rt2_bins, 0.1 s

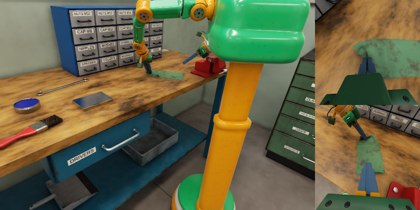R 270 180 977, 26 70 -67, 94 -35 1, 0. L 324 381 896, 53 -23 -82, -18 -97 17, 3. Camera -830 360 1293, 88 -3 -48, -1 -100 4

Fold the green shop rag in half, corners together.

0 128 128 128 128 128 128 253 128 128 128 128 128 128 255
